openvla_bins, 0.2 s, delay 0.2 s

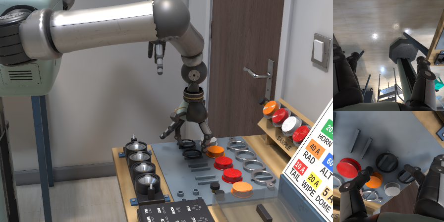R 79 103 1383, -1 93 37, -79 -23 57, 70, tips 0 -45 145, 23 98 133, 0 43 147, -23 103 129. L -31 -171 1659, -1 93 37, 11 37 -92, 126, tips 0 76 145, 23 -100 131, 0 -74 147, -23 -100 131. Base. Camera 646, 1 -93 -37

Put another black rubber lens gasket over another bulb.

129 133 129 128 128 128 142 128 128 128 128 128 128 128 128 128 128 128 128 128 128 128 128 128 128 255 128 128 128 128 128 128 128 128 128 128 128 128 128 128 128
